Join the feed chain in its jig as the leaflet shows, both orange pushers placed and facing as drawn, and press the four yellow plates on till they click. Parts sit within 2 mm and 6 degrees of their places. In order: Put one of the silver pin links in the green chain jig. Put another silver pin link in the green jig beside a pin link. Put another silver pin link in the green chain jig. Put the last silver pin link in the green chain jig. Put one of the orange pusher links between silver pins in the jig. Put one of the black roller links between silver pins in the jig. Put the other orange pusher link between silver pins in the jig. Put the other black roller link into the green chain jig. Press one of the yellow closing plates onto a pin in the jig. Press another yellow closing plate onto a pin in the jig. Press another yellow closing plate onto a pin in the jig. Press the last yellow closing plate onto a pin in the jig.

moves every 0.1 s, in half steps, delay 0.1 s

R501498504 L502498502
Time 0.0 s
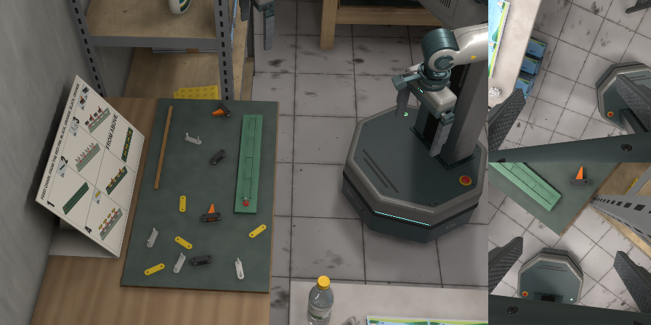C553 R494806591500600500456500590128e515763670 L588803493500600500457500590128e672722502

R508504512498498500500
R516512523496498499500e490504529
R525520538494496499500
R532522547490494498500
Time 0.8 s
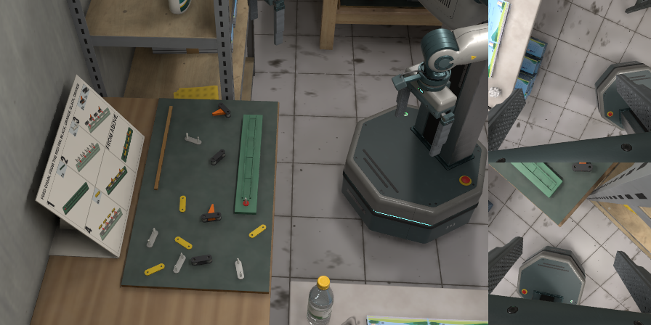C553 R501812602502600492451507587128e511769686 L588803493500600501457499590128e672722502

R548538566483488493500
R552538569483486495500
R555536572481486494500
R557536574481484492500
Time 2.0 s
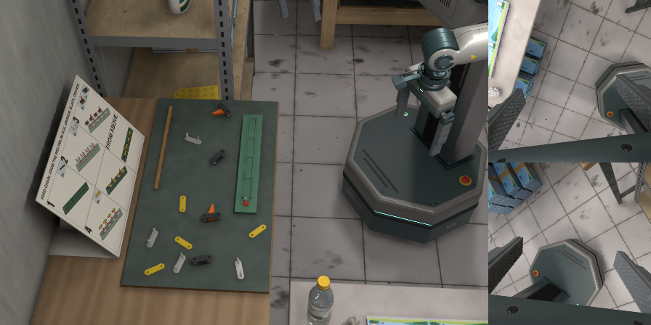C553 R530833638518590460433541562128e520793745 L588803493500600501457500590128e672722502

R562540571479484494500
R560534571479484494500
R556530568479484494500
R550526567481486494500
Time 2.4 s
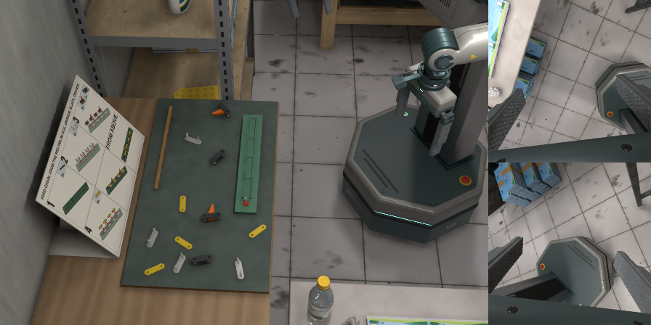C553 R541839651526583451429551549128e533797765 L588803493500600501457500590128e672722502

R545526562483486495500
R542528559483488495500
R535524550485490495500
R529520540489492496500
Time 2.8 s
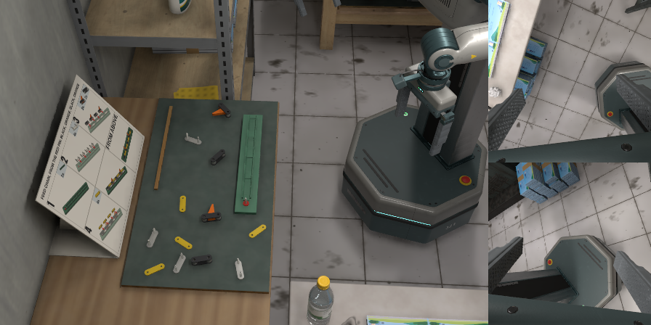C553 R548844661533577445428558537128e547794779 L588803493500600501457500590128e671722502

R523514531493492497500
R516510521e521502516
R508504514
hold
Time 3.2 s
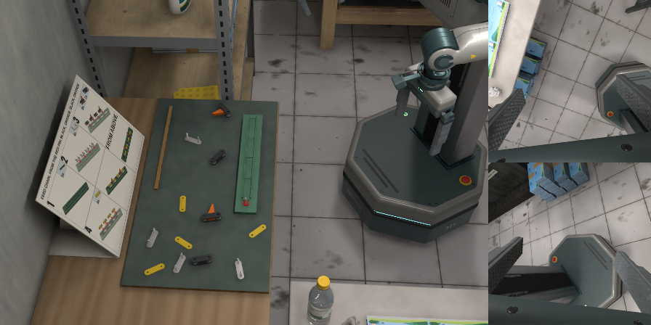C553 R552847666536573442427561532128e554791786 L588803493500600500457500590128e671722502

R502498502500500500500
hold
hold
B501502499
B505507495
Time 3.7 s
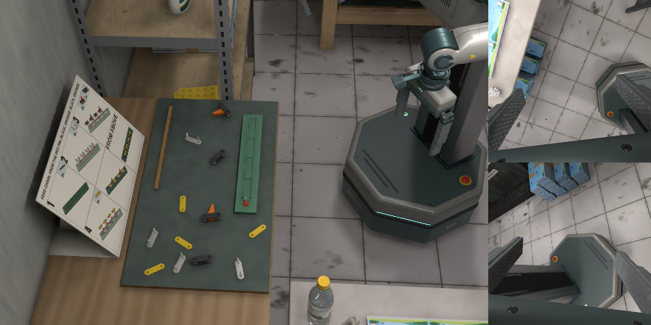C553 R552847667536573442427561532128e555792786 L588803493500600500457500590128e671722502

B511514489
B517521483
B522528478
B527535473
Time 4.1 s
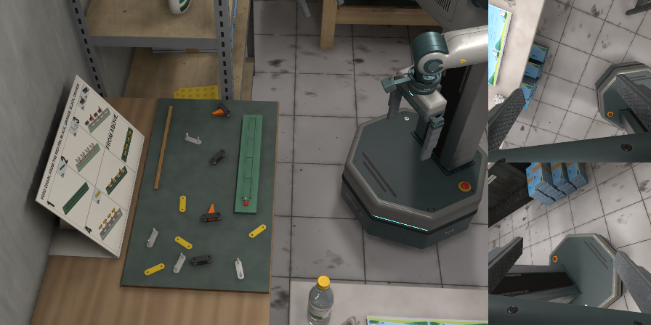C553 R551847663534573441429561534128e557792782 L580803488500600500460500592128e665722495

B531540469
B535544465
B538548462
B541552459
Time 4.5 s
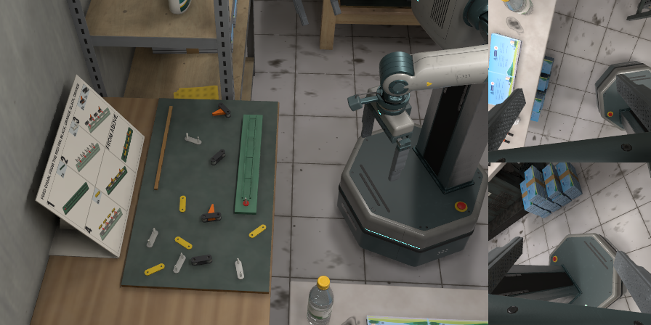C553 R547847651528573438432561541128e565792771 L560803474500600500469500595128e647722475

B544554457
B545555456
B546556455
B545556455
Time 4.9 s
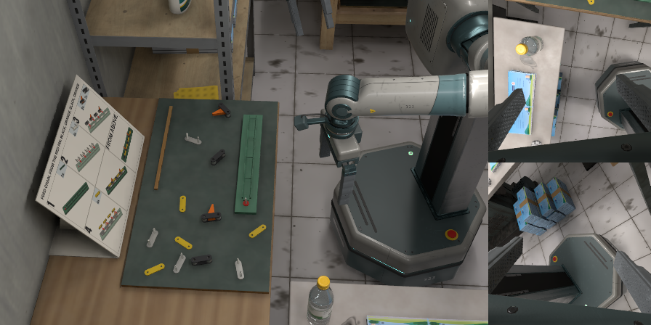C553 R540847636520573435438561549128e573792754 L530803460500600500481500598128e617722450

B544555456
B542553458
B540550461
B537546464
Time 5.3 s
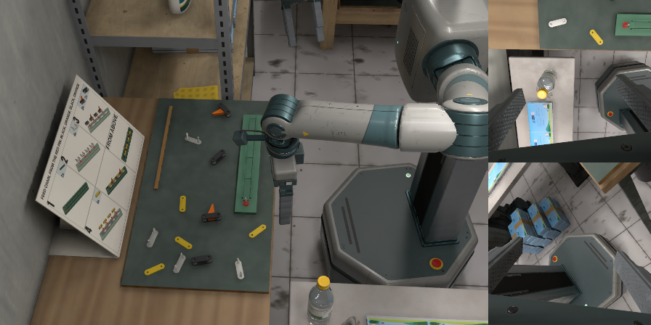C553 R532847623512573433445561557128e580792735 L500803449500600500494500600128e584722428

B533541467
B528536471
B523530476
B518524481
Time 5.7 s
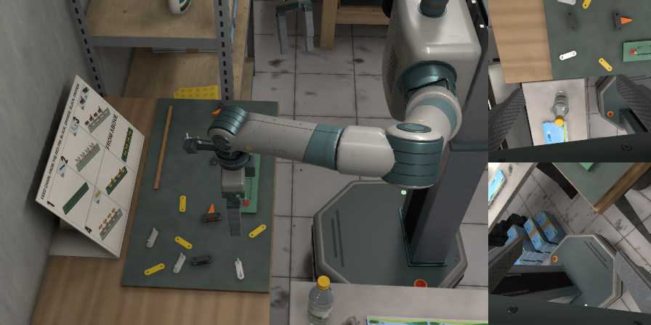C553 R525847614506573432450561562128e583792720 L476803443501600500503499600128e557722414

B513517487
B508510492
hold
hold
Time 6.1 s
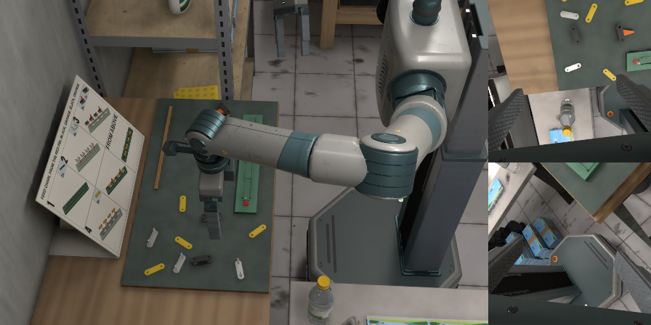C553 R522847611503573432453561563128e584792714 L467803442501600501507499600128e545722409

hold
hold
hold
hold
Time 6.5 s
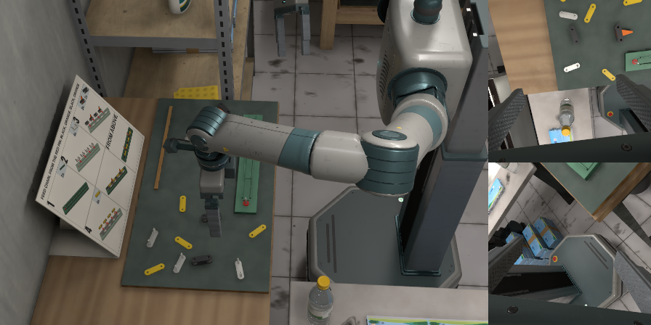C553 R522847611503573432452561563128e584792714 L468803443500600500507500600128e545722409

hold
hold
L504506499
L504516499500498500489
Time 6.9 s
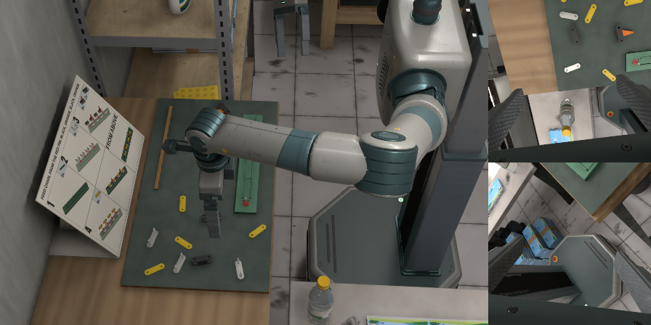C553 R522847611503573432452561563128e583792714 L468803443500600500507500600128e545722409

L509534498500496500500
L513552498500494500486
L517574497500492500500
L521592496500490500485
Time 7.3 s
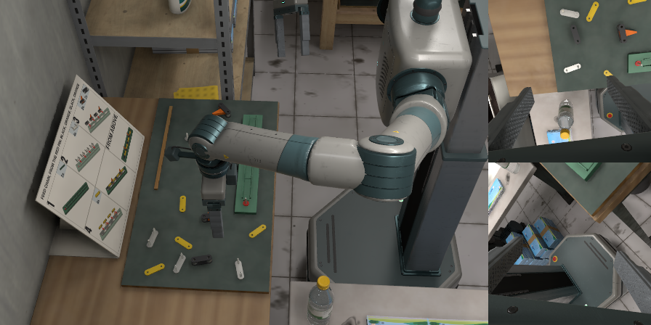C553 R522847611503573432452561563128e583792714 L469810442501600500504500600103e544723408

L523600498500490500500
L521604498500490500486
L518602499500490502500
L520604500502488502488
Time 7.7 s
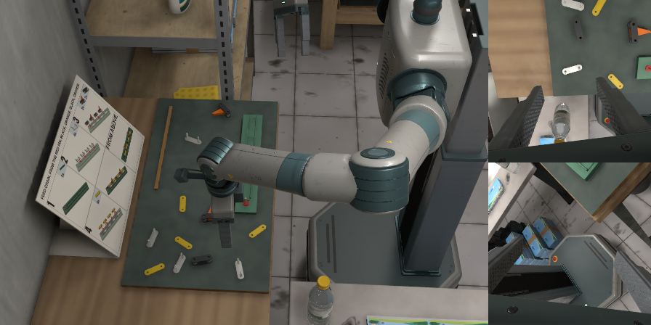C553 R522847611503573432452561563128e583792714 L472827442501600500498500600074e542729405

L518606499502488502500
L516608499500488500500
L516610501500490500500
L518608501500490500500
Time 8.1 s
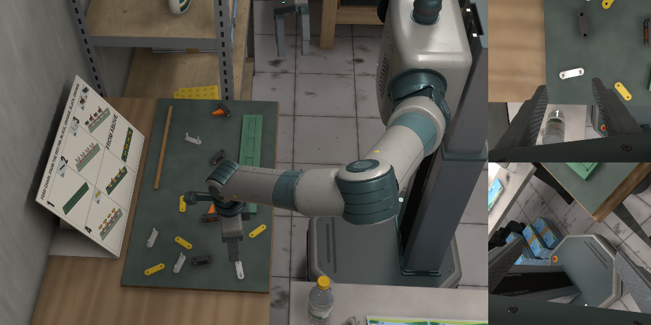C553 R522847611503573432452561563128e584792714 L475846442501600500491500600062e538735404

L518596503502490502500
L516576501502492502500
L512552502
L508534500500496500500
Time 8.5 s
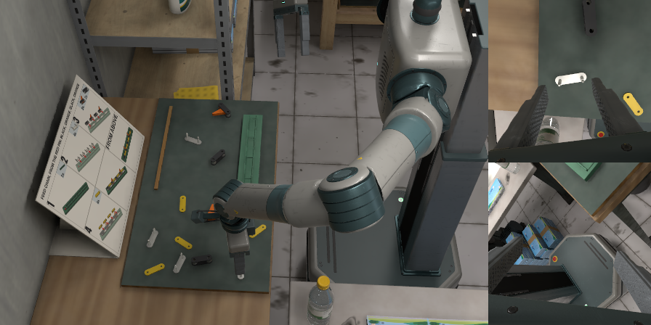C553 R522847611503573432452561563128e583792714 L477862442500600500486500599062e532741404

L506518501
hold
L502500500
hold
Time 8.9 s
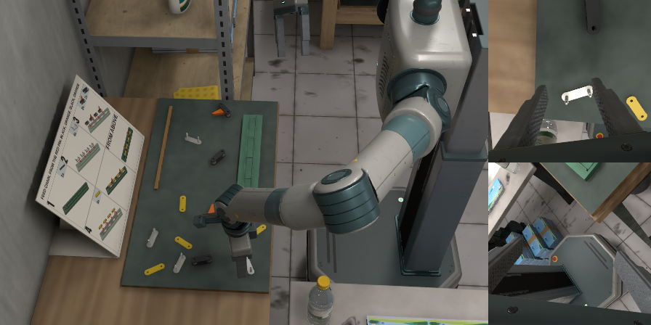C553 R522847611503573432452561563128e584792714 L478866443501600500484500599062e530743405

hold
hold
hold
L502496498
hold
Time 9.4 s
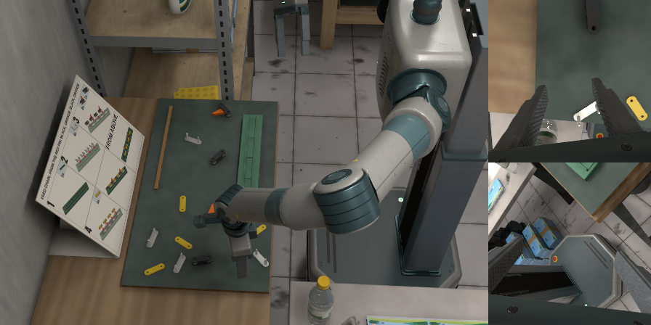C553 R522847611503573432452561563128e584792714 L478866443500600500484500599062e530743405

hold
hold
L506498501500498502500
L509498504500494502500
